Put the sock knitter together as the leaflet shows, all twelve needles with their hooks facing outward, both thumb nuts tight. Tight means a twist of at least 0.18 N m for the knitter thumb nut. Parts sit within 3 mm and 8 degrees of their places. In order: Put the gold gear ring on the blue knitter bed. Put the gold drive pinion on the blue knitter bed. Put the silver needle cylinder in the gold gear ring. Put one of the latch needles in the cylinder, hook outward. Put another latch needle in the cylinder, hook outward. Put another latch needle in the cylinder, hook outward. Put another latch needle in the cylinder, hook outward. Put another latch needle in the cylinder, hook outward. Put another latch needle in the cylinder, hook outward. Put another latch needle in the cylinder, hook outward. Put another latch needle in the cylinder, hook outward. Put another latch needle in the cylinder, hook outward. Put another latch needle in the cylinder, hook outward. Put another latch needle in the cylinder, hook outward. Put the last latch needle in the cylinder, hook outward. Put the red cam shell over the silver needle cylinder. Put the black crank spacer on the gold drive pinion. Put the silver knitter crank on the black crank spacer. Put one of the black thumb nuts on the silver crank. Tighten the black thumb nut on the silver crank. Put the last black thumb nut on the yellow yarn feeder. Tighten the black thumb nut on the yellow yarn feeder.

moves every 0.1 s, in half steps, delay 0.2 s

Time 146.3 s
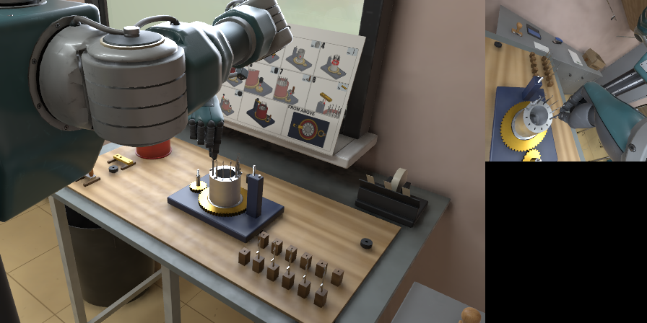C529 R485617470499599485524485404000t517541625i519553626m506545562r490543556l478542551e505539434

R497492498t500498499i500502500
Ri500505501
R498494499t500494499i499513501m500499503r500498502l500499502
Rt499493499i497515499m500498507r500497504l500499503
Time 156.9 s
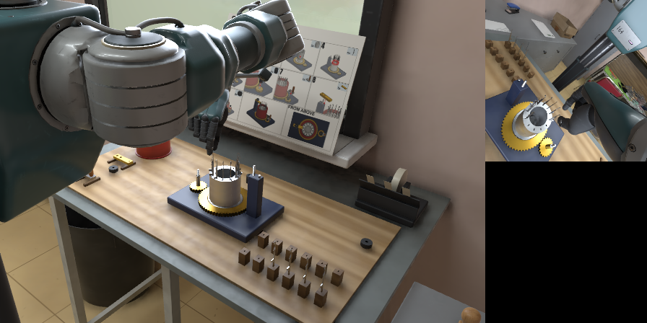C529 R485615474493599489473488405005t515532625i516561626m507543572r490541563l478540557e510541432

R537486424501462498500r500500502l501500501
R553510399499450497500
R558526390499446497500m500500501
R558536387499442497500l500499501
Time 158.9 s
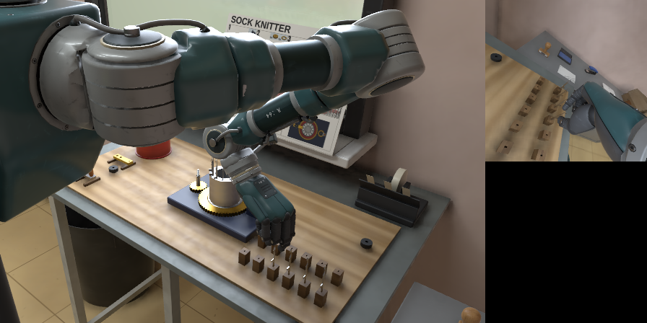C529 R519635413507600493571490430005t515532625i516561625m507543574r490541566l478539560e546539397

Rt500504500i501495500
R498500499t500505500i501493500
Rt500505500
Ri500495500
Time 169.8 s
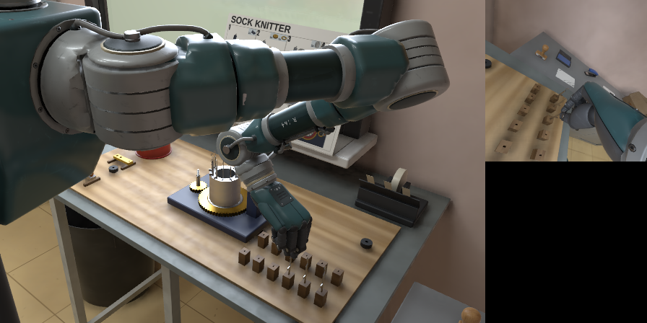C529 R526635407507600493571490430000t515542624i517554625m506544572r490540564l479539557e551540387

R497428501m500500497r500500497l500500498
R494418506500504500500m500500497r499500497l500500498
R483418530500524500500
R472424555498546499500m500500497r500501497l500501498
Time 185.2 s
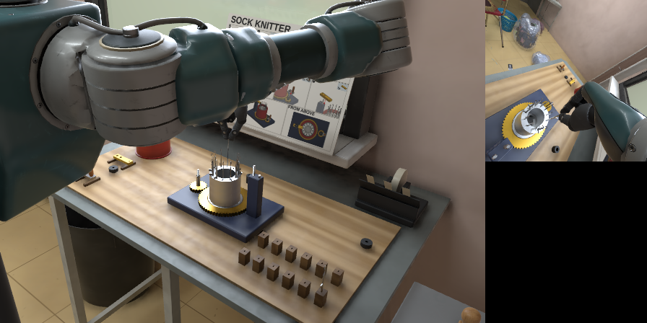C529 R494610480493599508404491527000t515539624i517550625m507545562r490543556l478541551e544534401

R497510498
R497512498
R498512499
R497510498
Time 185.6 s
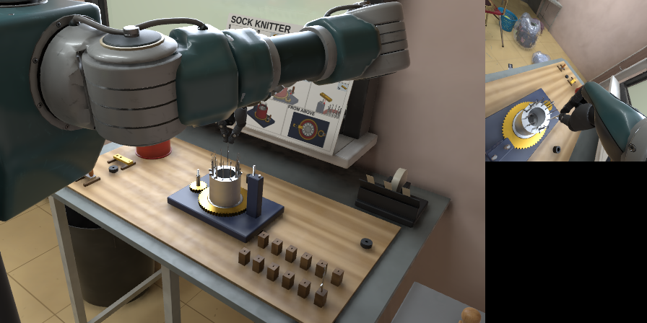C529 R494613480493599507404491527000t515539624i517550625m507545562r490543556l478541551e543536401

R497510498
R497510498
R498512499
R497512501
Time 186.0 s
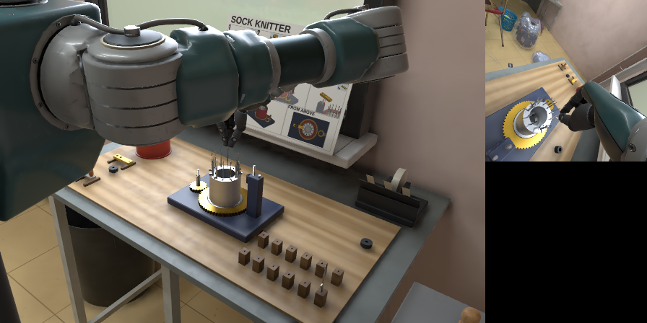C529 R494615480493599508404491527000t515539624i517550625m507545562r490543556l478541551e543537402

R497508501
hold
R497500498
hold
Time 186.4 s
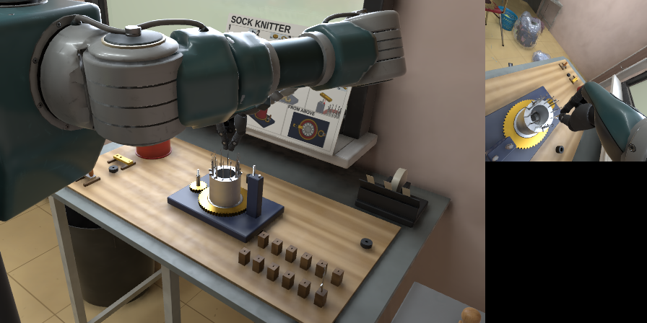C529 R494617481493599508404491527000t515539624i517550625m507545562r490543556l478541551e543539402

hold
R498498499t502508497i501497499
R498496499t500499500i500501500
R497494498
R497492498t500499500i499502501
R498492499t500499500i499503501
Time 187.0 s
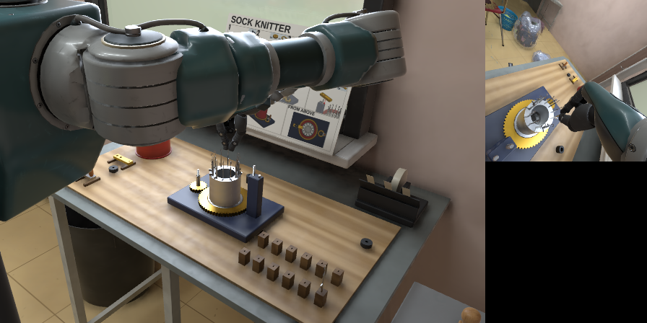C529 R494617480493599508404491527000t515538624i517550625m507545562r490543556l478541551e543539402

R498492499t500498499i499504501
Rt500492499i498514501m500499504r500499504l500499503
Rt500493500m500499506
Rt500497500i499509500m500501507r500498507l501498506
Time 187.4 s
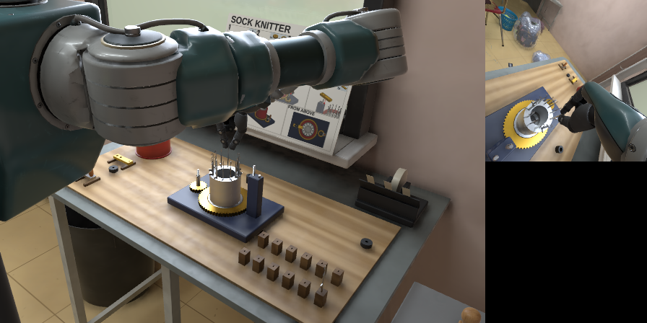C529 R494616480493599508404491527000t515535625i517552626m507545562r490543556l478541551e543538402

Rt500502500i500501499m500500505l500499504
R497494498t500503500i500499499m500501504r500501503l500500502
R498474496500498500500r500500502l500500502
R503454488500490500500m499500502r500500502
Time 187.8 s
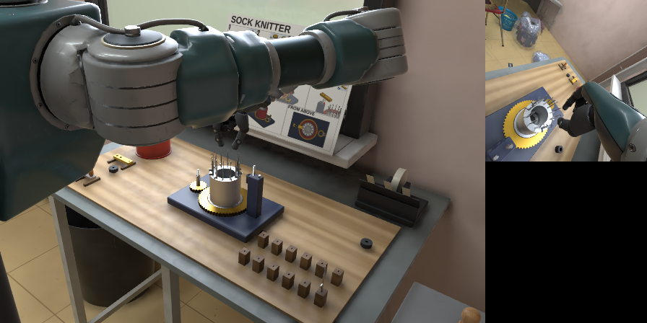C529 R494616480493599508404491527008t515530624i515563626m507545570r490541562l478539556e543538402

R516458463500468500500
R532478435498442499500m500499501l501500502
R542500420497428501500m500499501r500499501
R543512418497424501500
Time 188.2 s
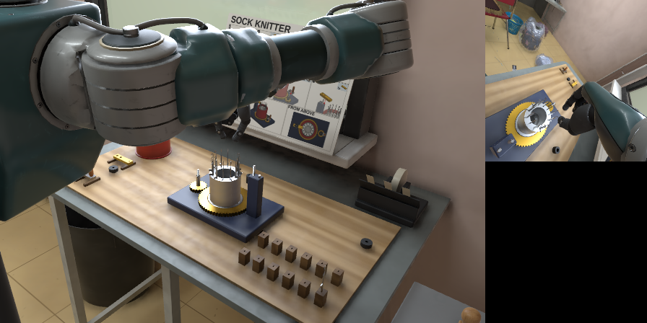C529 R496609477493599507402491518006t515532624i515562625m506544572r490541565l478539558e544535399

R544520416497422501500m500500501
R545522415497422498500
R545522415497422498500
R543522414497420498500
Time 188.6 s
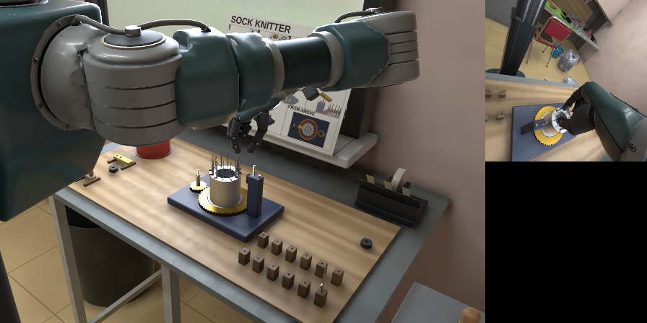C529 R505610461490599502406491467006t515532624i515562625m506544574r490540566l479539560e546538397

R544522412497420498500
R544522412497422498500e507492485
R545520415497422498500e508490484
R544518416497422498500e511488476
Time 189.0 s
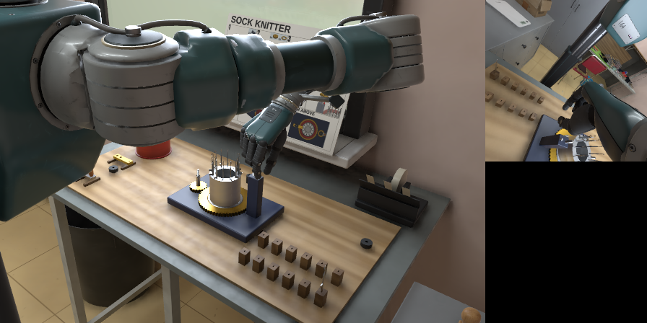C529 R514615443492600496438492422006t515532624i515562625m506544574r490540566l479539560e547538395

R543518414498422496500e514490466
R542520413499422497500e516492460
R543520411499422497500e519490448
R544520412499422497500
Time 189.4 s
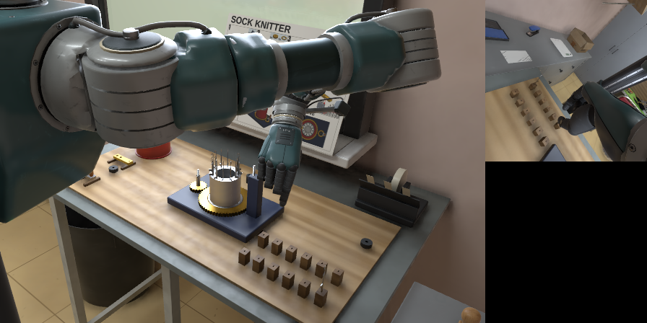C529 R524619426496600492487491401006t515532624i515562625m506544574r490540566l479539560e550536389

R544520412498420496500
R542522415499424497500
R532534428499434497500e516522423
R524546444499450497500e513540432
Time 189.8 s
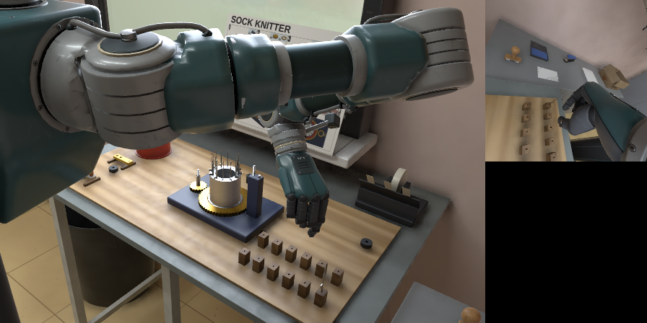C529 R534623408503600491541491409006t515532624i515562625m506544574r490540566l479539560e554534376

R512550467499470497500
R503544488
R497528501e499522502
hold
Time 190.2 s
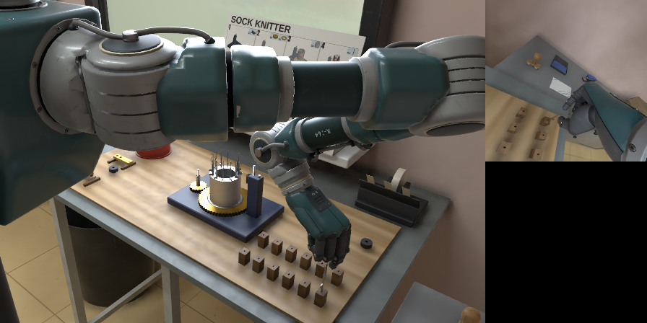C529 R540631396507600493570490429006t515532624i515562625m506544574r490540566l479539560e556540364

hold
hold
R497496498t500502500i500498500
Rt500505500i500495500
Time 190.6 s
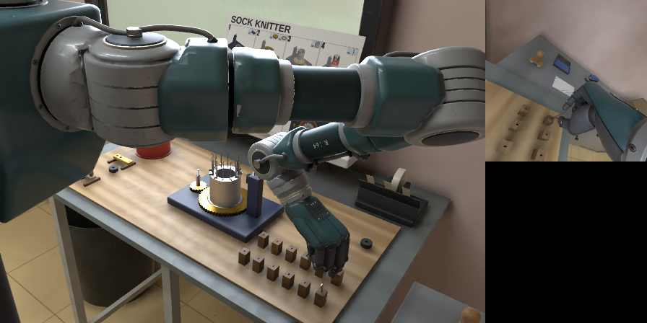C529 R540635396507599493571490430006t515532624i515562625m506544574r490540566l479539560e556543365

hold
Rt500504500i501495500
Rt500504500i501495500
Rt500504500i501495500
